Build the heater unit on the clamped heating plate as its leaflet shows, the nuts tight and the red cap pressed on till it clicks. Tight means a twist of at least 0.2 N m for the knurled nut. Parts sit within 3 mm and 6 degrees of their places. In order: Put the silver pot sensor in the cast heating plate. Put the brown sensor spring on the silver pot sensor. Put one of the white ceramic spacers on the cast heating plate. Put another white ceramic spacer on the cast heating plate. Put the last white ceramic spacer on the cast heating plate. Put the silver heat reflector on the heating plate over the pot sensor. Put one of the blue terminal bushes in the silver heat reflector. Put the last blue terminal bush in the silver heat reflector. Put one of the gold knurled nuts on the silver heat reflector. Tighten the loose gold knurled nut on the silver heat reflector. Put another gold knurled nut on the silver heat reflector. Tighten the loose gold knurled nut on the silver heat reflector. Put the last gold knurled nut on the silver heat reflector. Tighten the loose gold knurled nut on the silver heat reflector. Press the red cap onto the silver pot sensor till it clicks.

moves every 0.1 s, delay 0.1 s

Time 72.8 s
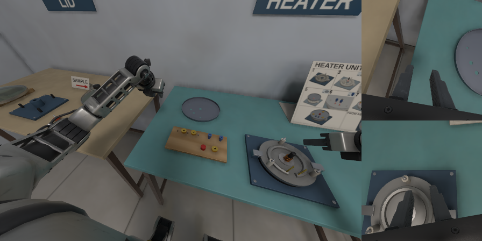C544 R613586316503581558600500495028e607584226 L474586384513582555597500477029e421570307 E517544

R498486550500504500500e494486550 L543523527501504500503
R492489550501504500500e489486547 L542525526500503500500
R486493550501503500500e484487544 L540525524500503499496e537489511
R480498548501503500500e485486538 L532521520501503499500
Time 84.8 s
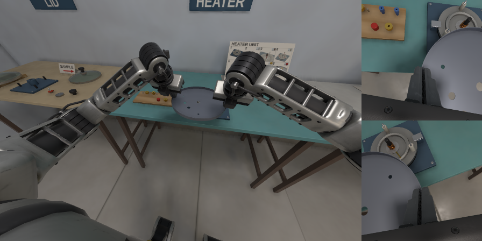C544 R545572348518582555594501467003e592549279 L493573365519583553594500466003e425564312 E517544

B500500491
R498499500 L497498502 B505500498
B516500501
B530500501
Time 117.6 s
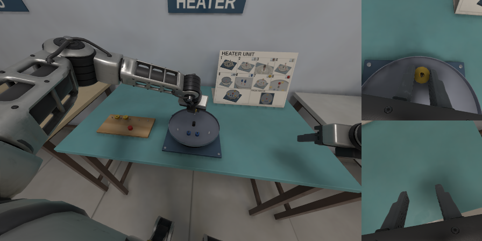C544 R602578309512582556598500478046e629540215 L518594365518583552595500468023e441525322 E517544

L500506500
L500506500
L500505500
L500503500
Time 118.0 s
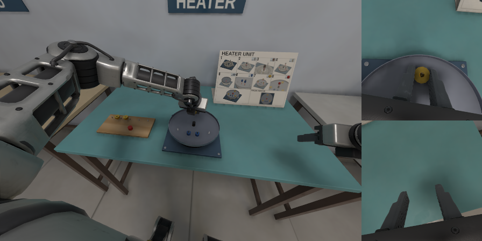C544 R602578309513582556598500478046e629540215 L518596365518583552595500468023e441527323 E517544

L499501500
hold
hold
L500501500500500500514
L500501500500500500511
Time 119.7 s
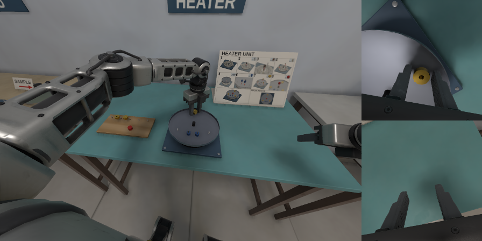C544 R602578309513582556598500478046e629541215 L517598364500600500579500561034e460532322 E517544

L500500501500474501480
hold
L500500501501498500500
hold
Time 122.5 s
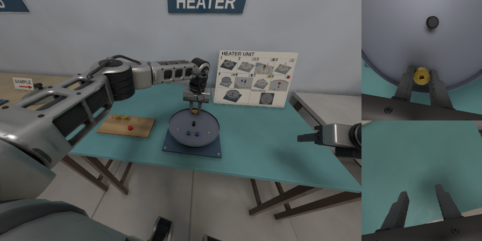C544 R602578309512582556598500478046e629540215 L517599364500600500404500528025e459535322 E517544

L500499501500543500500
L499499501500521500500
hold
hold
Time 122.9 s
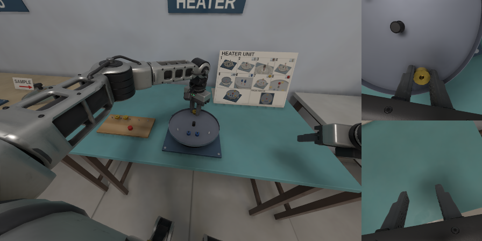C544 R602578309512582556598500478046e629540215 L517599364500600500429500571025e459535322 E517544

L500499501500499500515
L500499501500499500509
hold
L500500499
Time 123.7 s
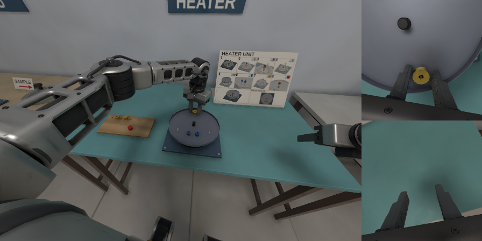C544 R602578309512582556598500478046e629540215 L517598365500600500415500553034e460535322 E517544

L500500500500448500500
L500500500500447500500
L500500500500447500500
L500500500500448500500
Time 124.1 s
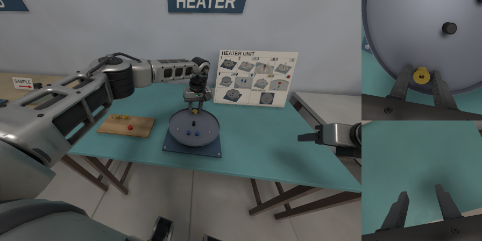C544 R602578309513582556598500478046e629540215 L517598364500600500403500478034e460534322 E517544

L500500500500448500500
L500500500500447500500
L500500500500447501500
L500500500500448501500
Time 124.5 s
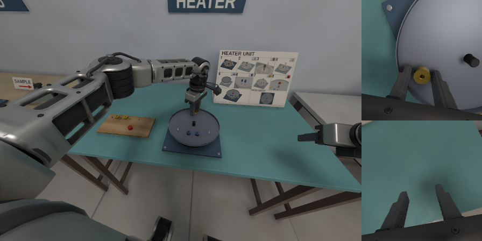C544 R602578309513582556598500478046e629540215 L517598365500600500447500415034e460534322 E517544

L500500500500448500500
L500500500501448500500
L500500500501448500500
L500500500500447500500
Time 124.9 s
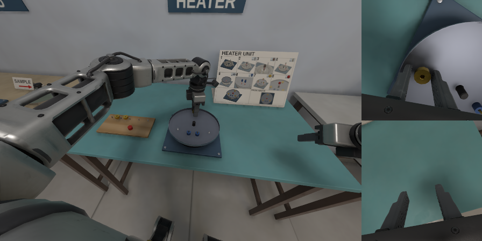C544 R602578309513582556598500478046e629540215 L517598364499600500522500402034e460533322 E517544

L500500500500447500500
L500500500500448500500
L501500500500448500500
L500500500500447500500e500495500
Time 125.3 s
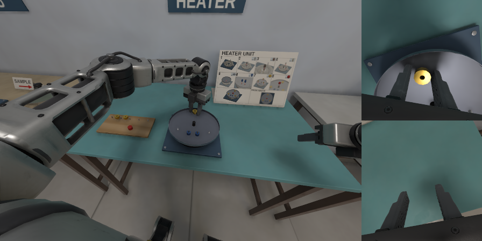C544 R602578309512582556598500478046e629540215 L517598365500600500585500447034e460533322 E517544

L500500500501447500500
L500500500501448500500
L500500500500448500500
L500500500500448500500
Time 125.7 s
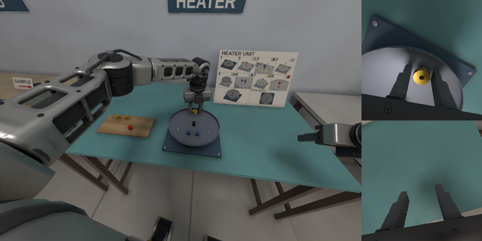C544 R602578309512582556598500478046e629540215 L517598364500600500598500522034e460532322 E517544

L500500500500448500500
L500500500500447500500
L500500500500447500500
L500500500500448500500
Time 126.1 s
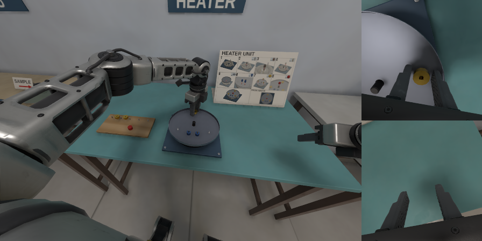C544 R602578309512582556598500478046e629540215 L517598365500600500553500585034e460531322 E517544

L500500500500451500500
L500500500500469500500
hold
hold
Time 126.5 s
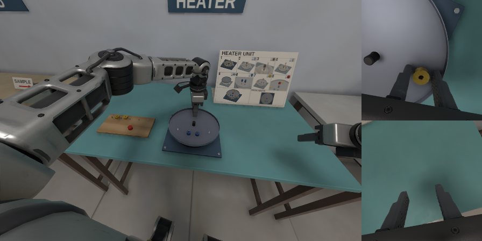C544 R602578309512582556598500478046e629540215 L517598365500600500499500600034e460531322 E517544

L500500500500500500480
hold
hold
hold
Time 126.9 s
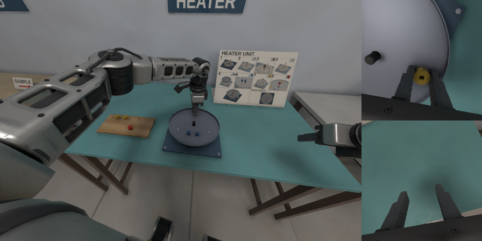C544 R602578309513582556598500478046e629540215 L517598364500600500499500600025e460531322 E517544

L500500501500504500500
L500500501500522500500
L500500501500541500500
L500500500500551500500
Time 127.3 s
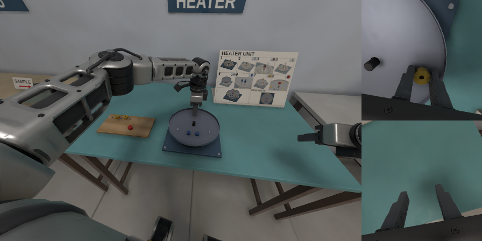C544 R602578309513582556598500478046e629540215 L517598364500600500521500598025e460531322 E517544

L500500500500553500500
L500500500500552500500
L500500500500552500500
L500500500500553500500
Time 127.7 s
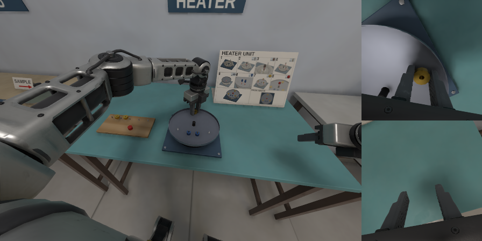C544 R602578309512582556598500478046e629540215 L517598364500600500584500555025e460532322 E517544

L500499500500553500500
L500499500499552500500
L500499500499552500500
L499499500500553500500
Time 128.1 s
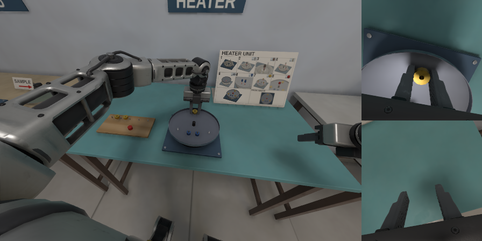C544 R602578309512582556598500478046e629540215 L517598364500600500599500489025e460533322 E517544

L499499500500553500500
L499499500500552500500
L499499500500552500500
L499499500500553500500
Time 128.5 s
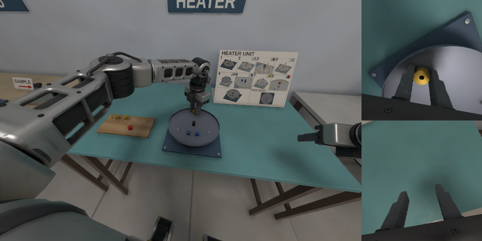C544 R602578309512582556598500478046e629540215 L517598364500600500555500416025e460533322 E517544

L499499500500553500500
L499499500500552500500
L499499501500552500500
L499499501499552500500
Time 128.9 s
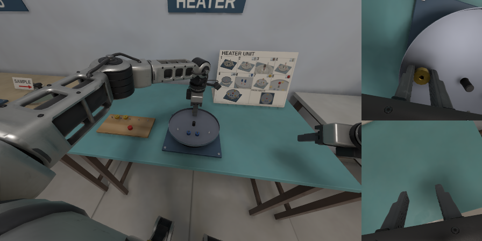C544 R602578309512582556598500478046e629540215 L517598364500600500489500401025e460534322 E517544

L499499501500552500500
L499499501500552500500
L499499501500553500500
L499499501500553500500
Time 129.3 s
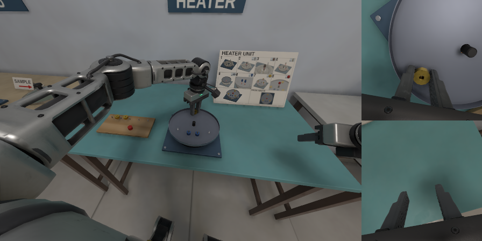C544 R602578309512582556598500478046e629540215 L517598364500600500416500445025e460534322 E517544

L499499501500552500500
L499499501500552500500
L499499501500552500500
L499499501500552500500
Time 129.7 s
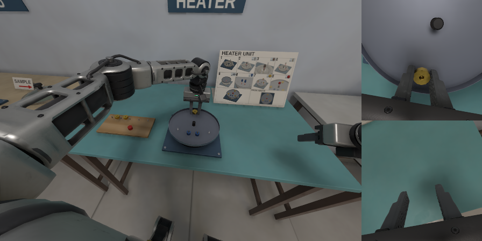C544 R602578309512582556598500478046e629540215 L517598364500600500402500521025e459535322 E517544

L500499501500549500500
L500499501500531500500
hold
hold
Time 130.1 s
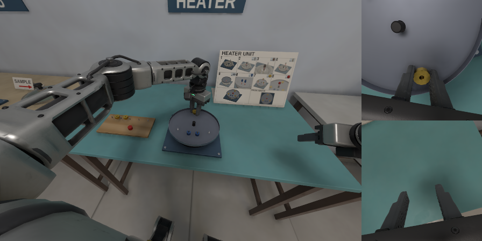C544 R602578309512582556598500478046e629540215 L517598364500600500428500570025e459535322 E517544

L500499501500500500500
hold
hold
L500499501500499500515
L500499501500499500509
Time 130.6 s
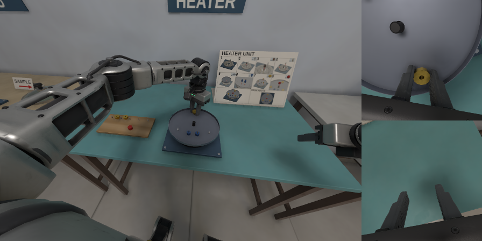C544 R602578309512582556598500478046e629540215 L517598364500600500429500570026e459535322 E517544

hold
hold
L500500499500496500500
L500500500500478500500
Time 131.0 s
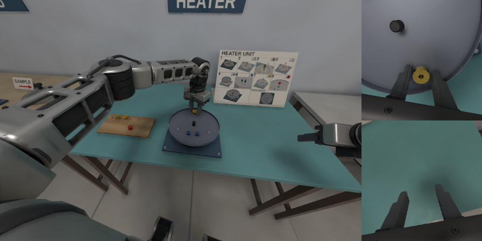C544 R602578309512582556598500478046e629540215 L517598365500600500428500569034e460535322 E517544

L500500500500459500500e500497500
L500500500500450500500
L500500500500448500500
L500500500500447500500
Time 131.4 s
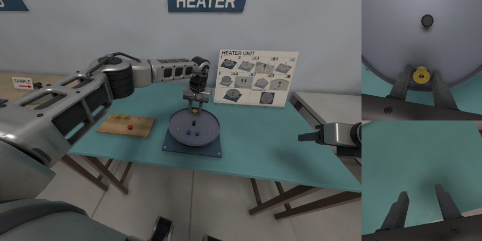C544 R602578309513582556598500478046e629540215 L517598365500600500401500517034e460534322 E517544

L500500500500447500500
L500500500500448500500
L500500500500448500500
L500500500500448500500
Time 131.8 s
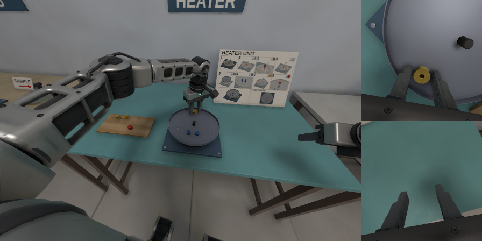C544 R602578309513582556598500478046e629540215 L517598365500600500419500442034e460534322 E517544

L500500500500448500500
L500500500500447500500
L500500500500447500500
L500500500500448500500e500496500
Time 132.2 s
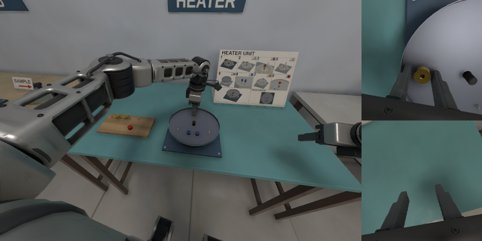C544 R602578309512582556598500478046e629540215 L517598365500600500484500401034e460534322 E517544

L500500500500448500500
L500500500500447500500
L500500500500447501500
L500500500501448501500
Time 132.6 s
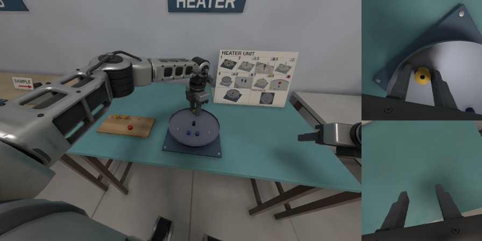C544 R602578309512582556598500478046e629540215 L517598365500600499558500419034e460533322 E517544

L500500499501448500500
L500500500500448500500
L500500500500448500500
L500500500500447500500
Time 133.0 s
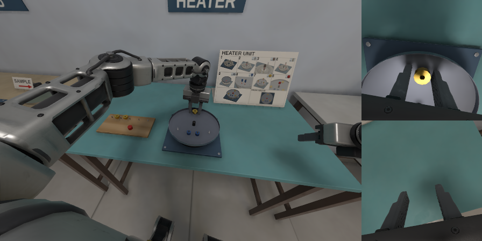C544 R602578309512582556598500478046e629540215 L517598365500600500597500474034e460532322 E517544

L500500500500447500500
L500500500500448500500
L500500500500448500500
L500500500500447500500
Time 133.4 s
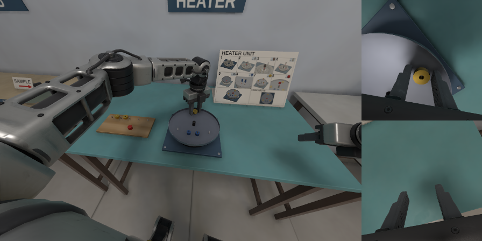C544 R602578309513582556598500478046e629540215 L517598364500600500587500550034e460532322 E517544

L500500500500447500500
L500500500500448501500e502495500
L500500500500452501500
L501500500500469500500
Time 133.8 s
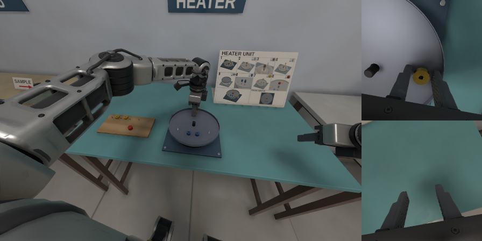C544 R602579309512582556598500478046e629541215 L517599365499600500517500599034e460532322 E517544

hold
hold
L499499500500500500480
hold
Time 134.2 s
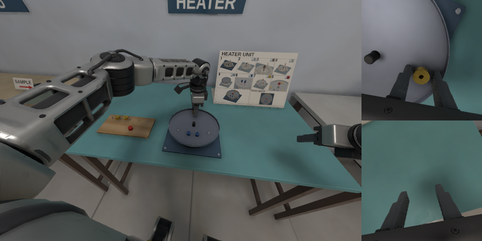C544 R602579309512582556598500478046e629541215 L517599364500600499499501600031e461532322 E517544

hold
hold
L500499501501504500500
L500499501501522500500
L500499501500541500500
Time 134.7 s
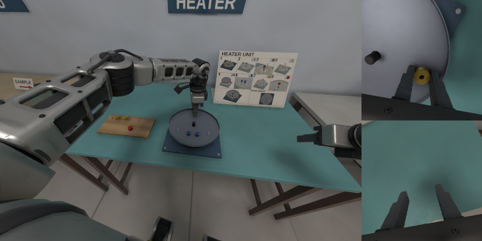C544 R602579309512582556598500478046e629541215 L517599364500600499501501600025e461532322 E517544

L500499501500551500500
L500499501500553500500
L500499501500552499500
L500499500500552499500
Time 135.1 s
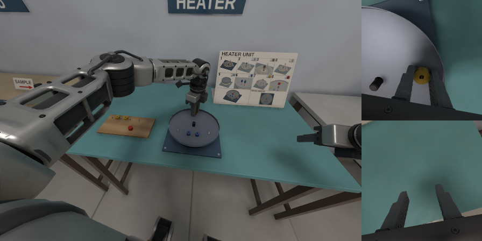C544 R602579309513582556598500478046e629541215 L517599364499600500564501577025e461532322 E517544

L500499500500553500500
L500499501500553500500
L500499501500553500500
L500499501500552500500
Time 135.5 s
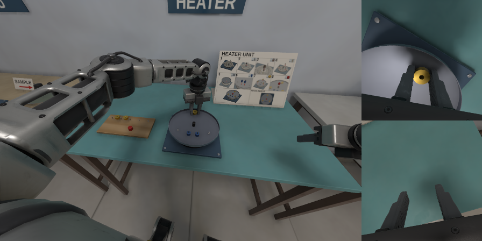C544 R602579309512582556598500478046e629541215 L517599364499600500600501509025e460533322 E517544

L499499500500552500500
L499499500500553499500
L499499500500553500500
L500499500499552500500
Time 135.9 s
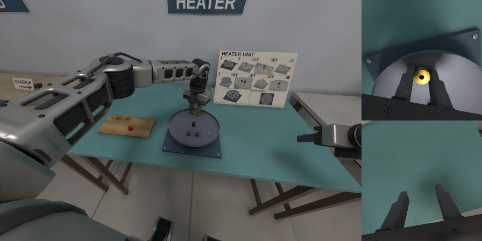C544 R602579309512582556598500478046e629541215 L517599364499600500577500436025e460534322 E517544

L500499500499552500500
L499499501500553500500
L499499501500553500500
L499499501499552500500
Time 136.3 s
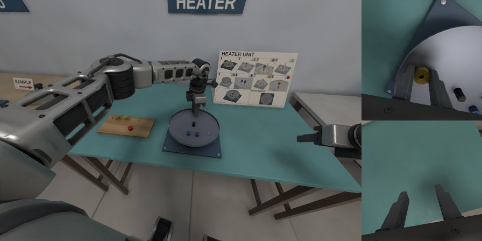C544 R602579309512582556598500478046e629541215 L517599364499600500509500400025e460534322 E517544

L499499501499552500500
L499499501500553500500
L499499501500553500500
L499499501500552500500
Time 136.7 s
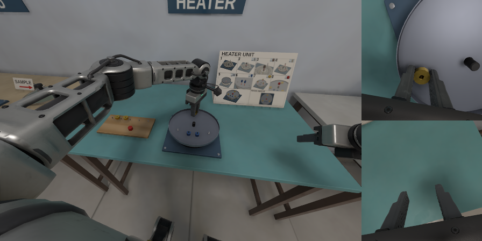C544 R602579309512582556598500478046e629541215 L517599364500600500435500424025e460535322 E517544

L499499501500552500500
L499499501500552500500
L499499501499553500500
L499499501499553500500
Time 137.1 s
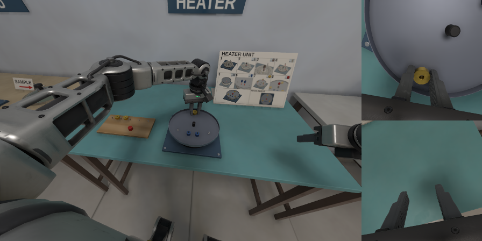C544 R602579309512582556598500478046e629541215 L517599364500600500400500491025e459535322 E517544

L499499501500552500500
L500499501500549500500
L500499501500531500500
hold
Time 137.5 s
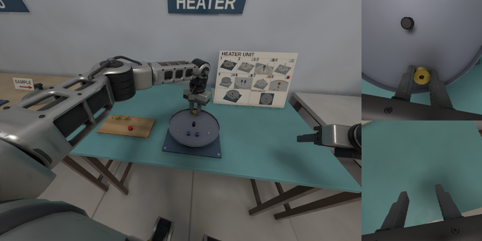C544 R602579309512582556598500478046e629541215 L517599364500600499417500556025e460536322 E517544

hold
hold
L500499501500500500515
L500499501500500500509
